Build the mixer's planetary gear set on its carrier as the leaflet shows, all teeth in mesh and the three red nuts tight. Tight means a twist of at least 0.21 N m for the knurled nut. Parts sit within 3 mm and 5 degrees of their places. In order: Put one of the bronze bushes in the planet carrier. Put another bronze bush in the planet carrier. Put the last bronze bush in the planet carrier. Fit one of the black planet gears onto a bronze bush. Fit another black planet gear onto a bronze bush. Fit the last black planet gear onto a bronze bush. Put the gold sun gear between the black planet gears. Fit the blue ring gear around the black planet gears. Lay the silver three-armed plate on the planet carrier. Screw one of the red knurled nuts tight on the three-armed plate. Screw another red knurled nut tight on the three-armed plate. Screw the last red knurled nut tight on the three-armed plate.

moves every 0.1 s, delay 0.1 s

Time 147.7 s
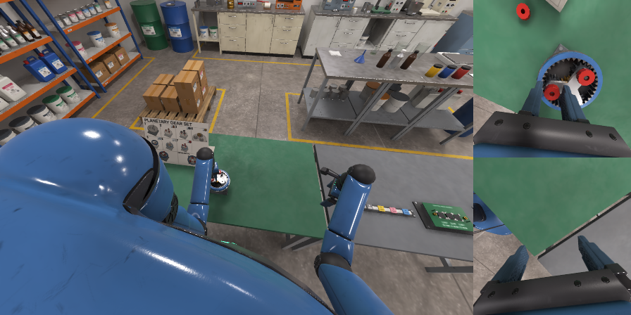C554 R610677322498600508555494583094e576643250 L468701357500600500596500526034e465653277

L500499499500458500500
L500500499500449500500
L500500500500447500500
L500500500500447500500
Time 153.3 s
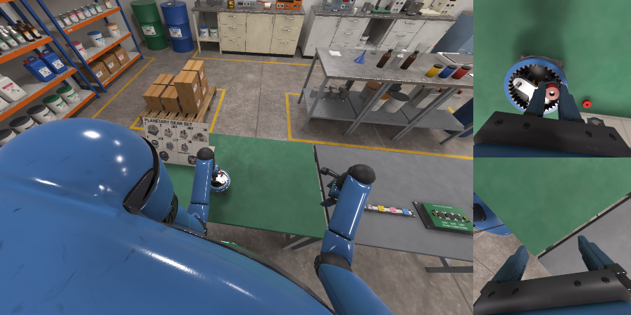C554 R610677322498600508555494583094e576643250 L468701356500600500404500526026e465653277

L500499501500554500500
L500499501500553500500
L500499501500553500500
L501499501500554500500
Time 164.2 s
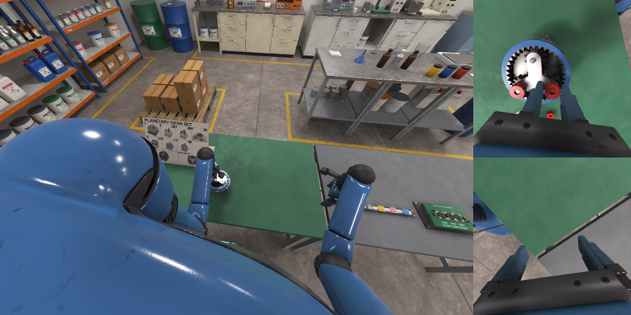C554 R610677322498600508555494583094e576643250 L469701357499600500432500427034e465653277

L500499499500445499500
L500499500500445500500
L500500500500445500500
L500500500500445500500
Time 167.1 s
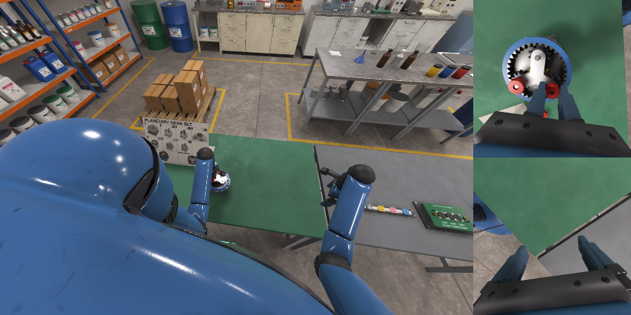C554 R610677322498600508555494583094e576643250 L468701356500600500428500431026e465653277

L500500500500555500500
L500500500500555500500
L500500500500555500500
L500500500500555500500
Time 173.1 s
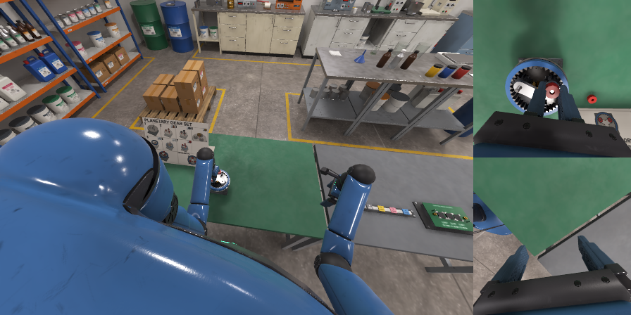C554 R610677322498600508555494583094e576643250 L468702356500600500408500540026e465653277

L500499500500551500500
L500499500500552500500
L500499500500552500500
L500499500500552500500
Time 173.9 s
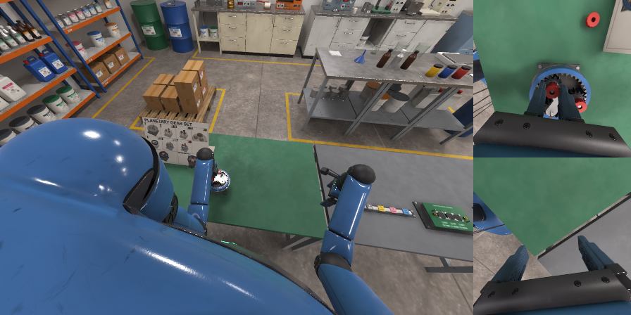C554 R610677322498600508555494583094e576643250 L469702356500600500535500594026e465653277

L500499501500523500500
L500499501500513500500
hold
hold
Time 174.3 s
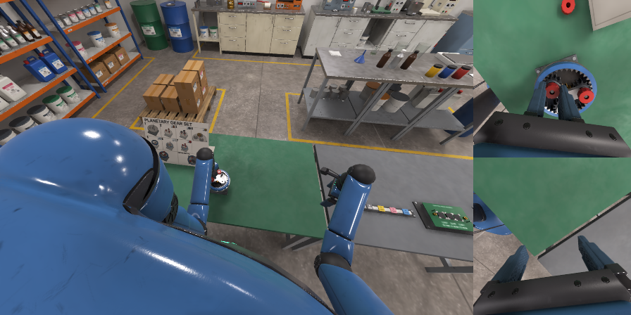C554 R610677322498600508555494583094e576643250 L468702357500600500564500577026e465653277

L500499501500501500514
L500499501500500500510
L500499501500500500500
hold
L500499499
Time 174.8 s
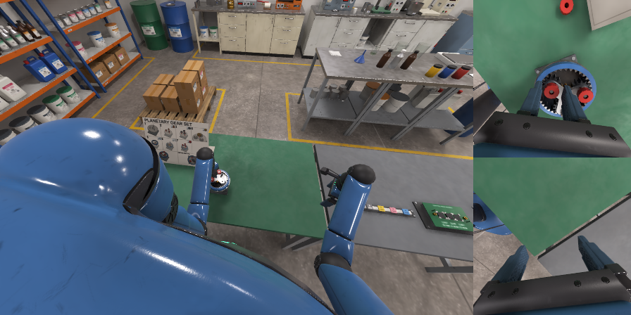C554 R610677322498600508555494583094e576643250 L468701357500600500564500577040e465653277

L499491499
L498483500500499500514
L494485505500494500500
L489493510500488500500
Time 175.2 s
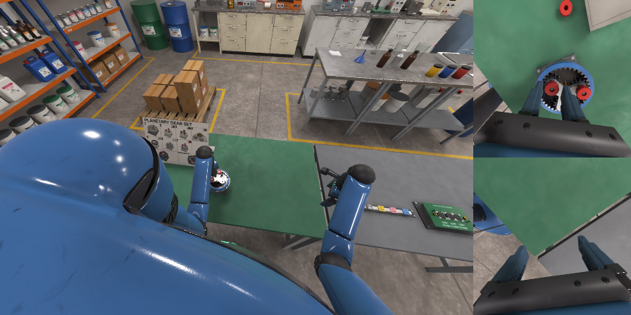C554 R610677322498600508555494583094e576643250 L468698357500600500564500577036e465653278

L481503516500480500500
L475511521500473500500
L475514521500469500500
L479513517500467500500
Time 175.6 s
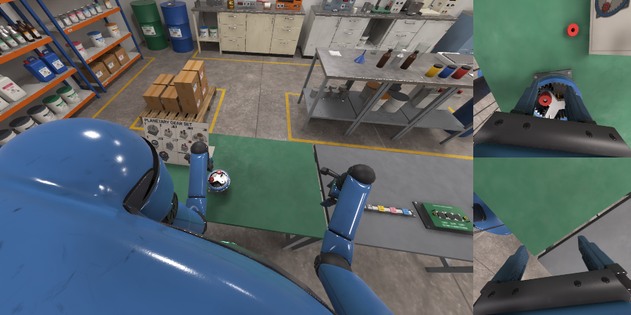C554 R610677322498600508555494583094e576643250 L460698363500600500539500592050e464652284

L483512513500467501500
L487510510500467501500
L489509509500467500500
L489510509501467500500
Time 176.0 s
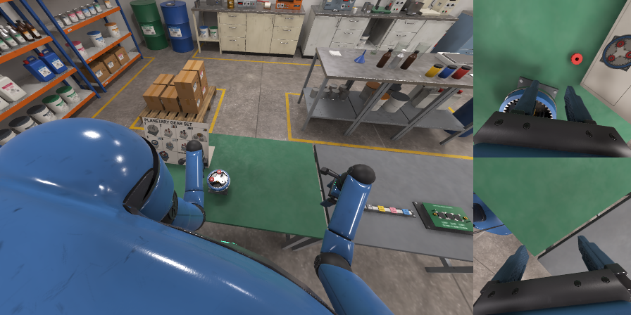C554 R610677322498600508555494583094e576643250 L453704370500600500490500600050e462651291

L490510508501467500500
L491509508500468500500
L492509507500468500500
L492509507500467501500
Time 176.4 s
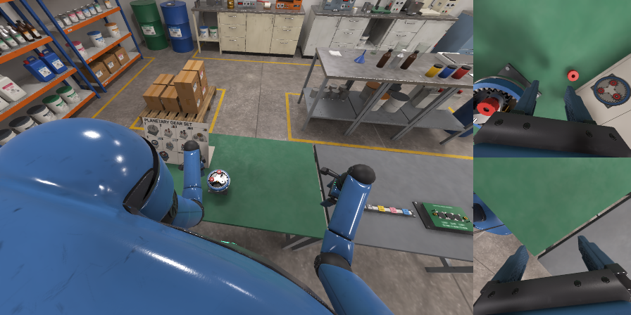C554 R610677322498600508555494583094e576643250 L448708373500600500444500583050e461650294

L492509506500467500500
L492509506500467500500
L492509506500467500500
L491509507500467500500
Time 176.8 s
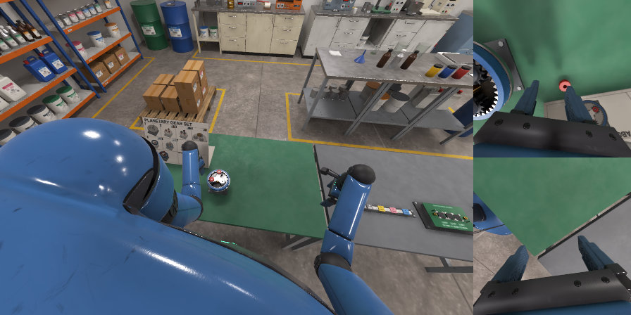C554 R610677322498600508555494583094e576643250 L445713376500600500411500545050e459649298

L491510507500467500500
L492509507500469500500
L494507505500474500500
L495505504501480500500
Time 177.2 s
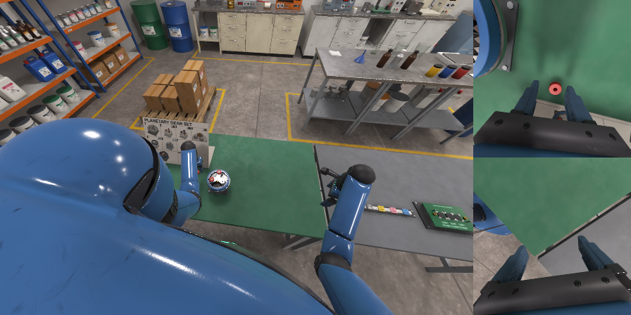C554 R610677322498600508555494583094e576643250 L441717379500600500400500497050e458647302

L497502502501489501500
hold
L500500499500500500500
L500500500
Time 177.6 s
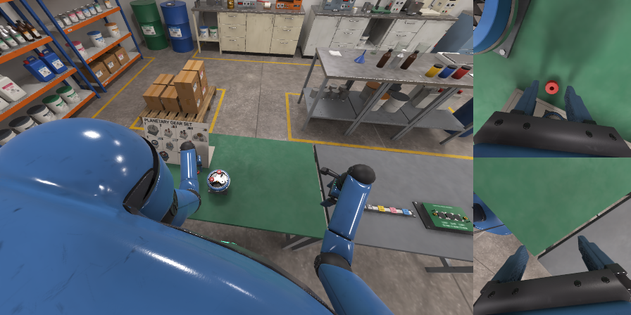C554 R610677322498600508555494583094e576643250 L440718380500600500402500478050e457647303

hold
hold
hold
L500506501
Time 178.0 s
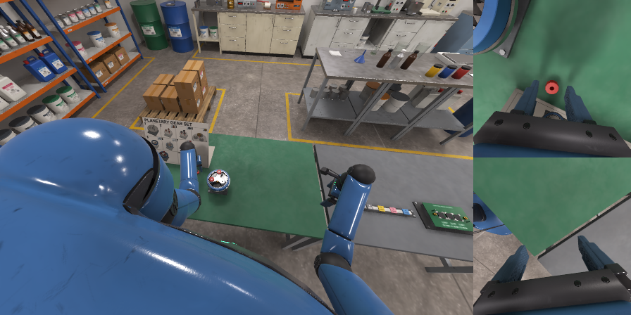C554 R610677322498600508555494583094e576643250 L440718380500600500402500478050e457647303

L499513503
L499515503
L499512502500500500473
L499507501
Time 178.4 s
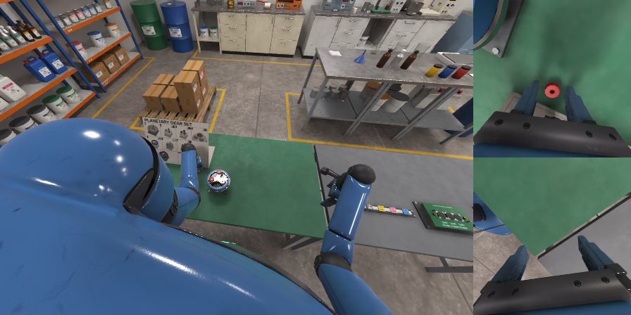C554 R610677322498600508555494583094e576643250 L439724381500600500402500478050e457646306

L500502500
hold
hold
hold
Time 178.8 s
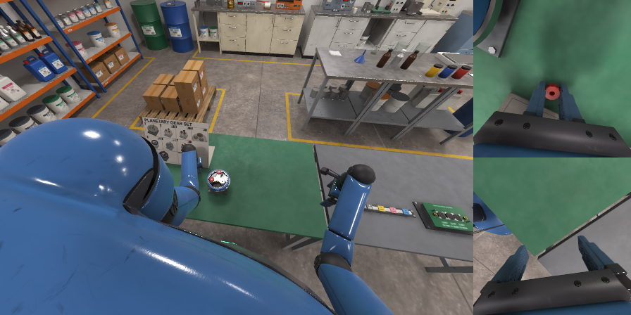C554 R610677322498600508555494583094e576643250 L439725382500600500402500478027e456645306

L500498500
L500490500500499500495
L501480499500497500500
L507473495500489500500
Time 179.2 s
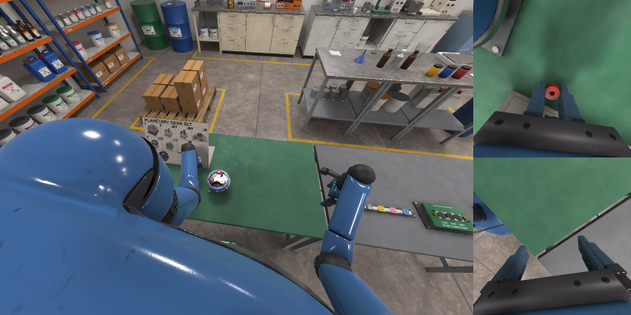C554 R610677322498600508555494583094e576643250 L439722382500600500403500477027e457646306

L514471491500480500500
L518475488500473500500
L520480488500469500500
L521482487499468499500
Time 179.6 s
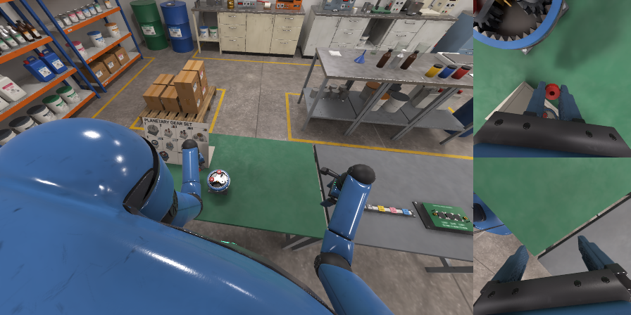C554 R610677322498600508555494583094e576643250 L445710378499600501415500447027e459648300

L521483487499468499500
L521483487500468500500
L521482487500468500500
L521482487500468500500
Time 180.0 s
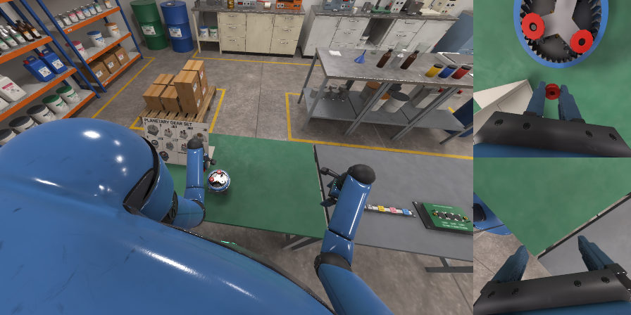C554 R610677322498600508555494583094e576643250 L455703372499600500450500413027e462650293

L521482487500468499500
L521485487499467499500
L521487487499467500500
L521490487500468500500
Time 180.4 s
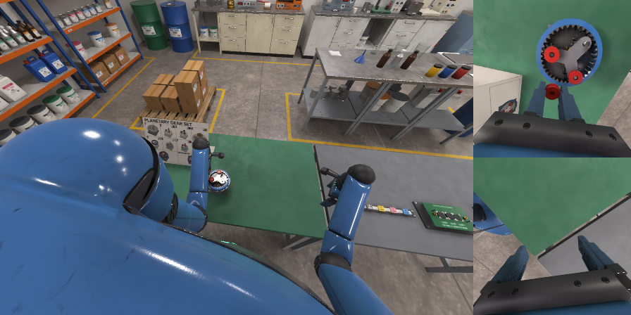C554 R610677322498600508555494583094e576643250 L464695367500600500497500400027e464651288

L520493487500468500500
L520497487500468499500
L521500487500468499500
L521503487500467500500
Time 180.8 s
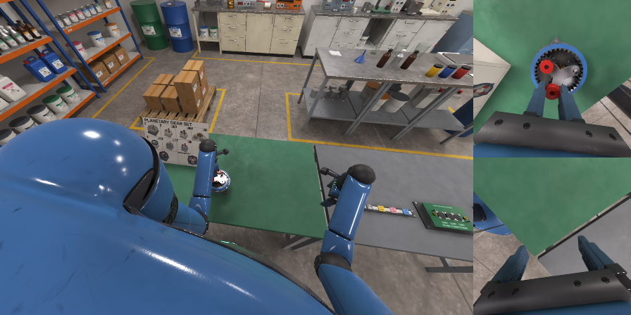C554 R610677322498600508555494583094e576643250 L473693361500600500544500410027e466652284

L520506487500468500500
L518508489500472500500
L515507491500477499500
L510506494500484499500
